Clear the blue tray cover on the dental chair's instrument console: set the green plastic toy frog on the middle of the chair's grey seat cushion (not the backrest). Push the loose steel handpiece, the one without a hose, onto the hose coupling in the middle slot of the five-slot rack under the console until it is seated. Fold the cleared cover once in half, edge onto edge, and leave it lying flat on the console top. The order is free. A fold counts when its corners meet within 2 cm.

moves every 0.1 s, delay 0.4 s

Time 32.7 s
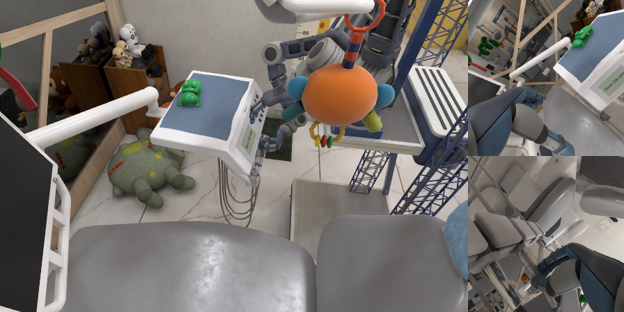C547 R531738493401514491511519402010t514523604i517547605m504545606r489541602e547662567 L525628411500600500599500483081t513510603i518411604m503411605r489410602e599539452

Rt498516495i500492497m500491495
hold
hold
hold
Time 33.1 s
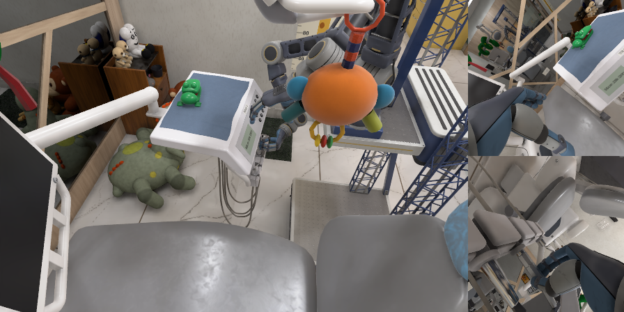C547 R531737493401514491511519402010t514523604i517547605m504545606r489541602e546662567 L525628411500600500599500483081t513510603i518411604m503411605r489410602e599539452

hold
hold
hold
hold
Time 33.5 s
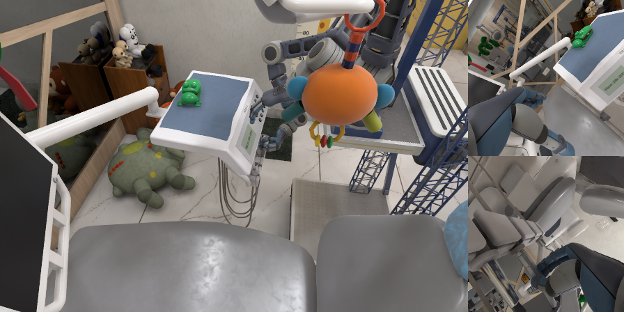C547 R531737493401514491511519402010t513523604i518547605m504545606r489541602e546662567 L525628411500600500599500483081t513510603i518411604m503411605r489410602e599539452

hold
hold
R500501500t499508498i499496499m500495498
R501503500t500499500i500501500m500501500
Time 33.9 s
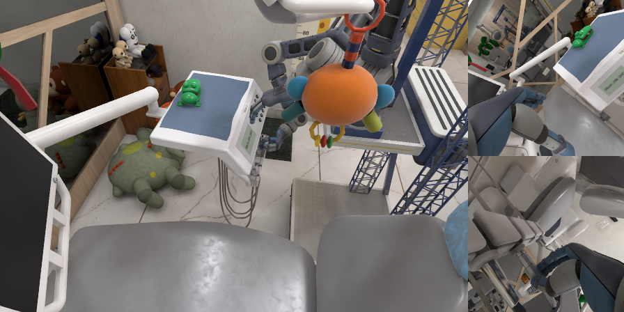C547 R531737493401514491511519402010t513523604i518547605m504545606r489541602e546662567 L525628411500600500599500483081t513510603i518411604m503411605r489410602e599539452

R501502500t500498500i500502500m500503500r500503500
Rt500496500i501504500m500505500r500505500
Rt500490500i500514500m501516500r499518500
Rm500514500r500517500
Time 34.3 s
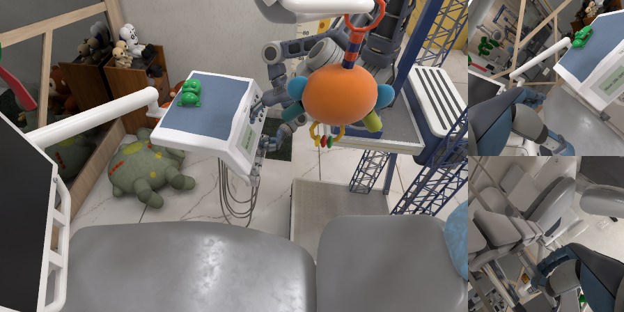C547 R531738493401513491511519402010t513523604i518547605m504545606r489541602e546662567 L525628411500600500599500483081t513510603i518411604m503411605r489410602e599539452

Rt500495500i499509500r501512500
R502499500t500502500m499503499r501507500
R507498501t500504500
R514497502
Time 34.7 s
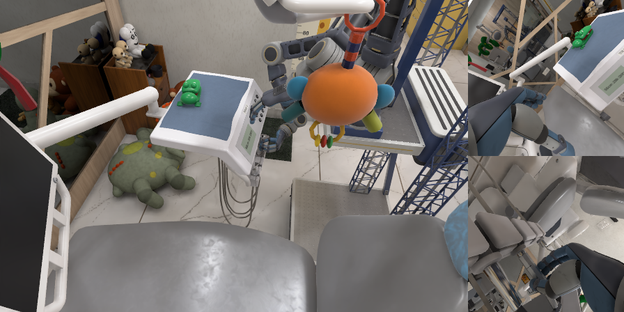C547 R531738494401513491511519402017t513520604i518550605m504549606r489544602e547662566 L525628411500600500599500483081t513510603i518411604m503411605r489410602e599539452

R529492502t499502500
R539487503
R528490502
R510496501500500500500
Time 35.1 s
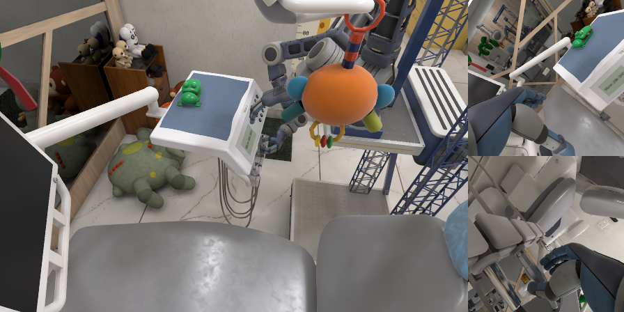C547 R532738494401514491511519402033t513515605i517561605m504561605r489560602e547663567 L525628411500600500599500483081t513510603i518411604m503411605r489410602e599539452

hold
hold
R509497504495499498500t500505500i500495500m500495500r500494500 L489502517500499500500
R519494509490498496500 L476506534
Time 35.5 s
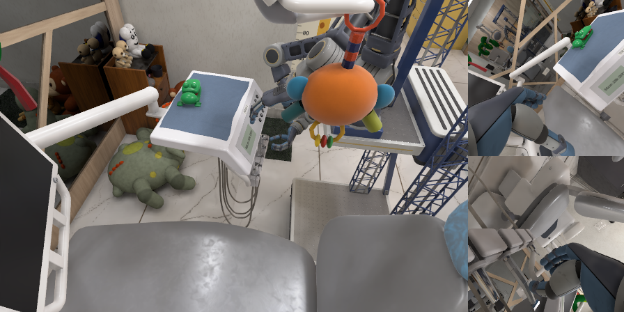C547 R545735495401514491511519402032t512517605i517561605m504561605r489561602e549665568 L525628411500600500599500483081t513510603i518411604m503411605r489410602e599539452

R525497518489498495500t500505500r500494500 L471507541500499500500
R527501525489498495500t500505500i500496500m500496500r500496500 L471507540500498500500
R527503528489497495500t500502500i500499500m500499500r500498500 L472507540
R527503529489498495500t501507498i500496499m500498499 L472507540500499501500
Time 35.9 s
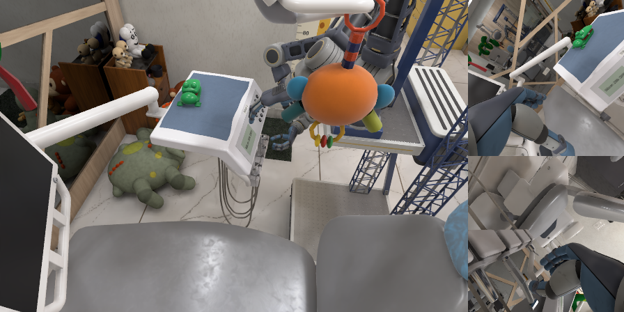C547 R546734495402515490512516402030t512518605i517560605m504560605r489560602e550665569 L523629413500600500599500484081t513510603i518411604m503411605r489410602e599539452

R528504529489498495500t500503499i500498500m500499500 L472507540500498501500
R528503528489498495500t501508498i500495499m500497500 L471507540
R525502528489498495500t500500501i500501500m500500501 L471507540500499500500
R522501528489498495500t500506498i500497499m500498499 L472507540500498500500
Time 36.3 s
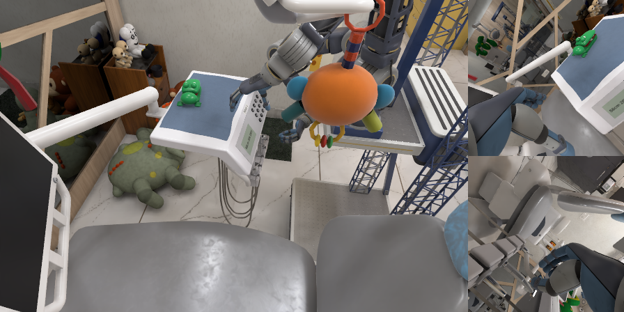C547 R557734505403520484516498401019t513524605i517555605m504555605r489554602e555666576 L510632431501600500599499486081t513510603i518411604m503411605r489410602e595539454

R516497528489498495500t499496501i500502501m499500500e517493522 L472507540
R509491528490499494500e517486525 L471506540500498501500
R500485528491505493500m500501501e516481525 L471506540
R491480527492511492500e519475528 L472507540501498500500
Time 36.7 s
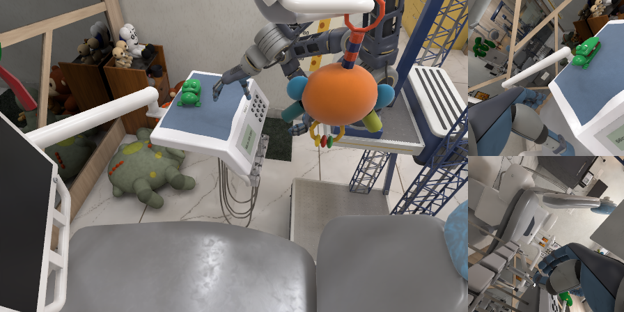C547 R569736517406525477518480404010t513530603i517551604m504553605r489554602e561668583 L497636448501600500599499488081t513510603i518411604m503411605r489410602e587541455

R482474526493514492500e514468525 L472507540
R475470526493514491500 L472507540500499501500
R471467526492514491500 L473508539500498501500
R470465526492514492500 L474509537
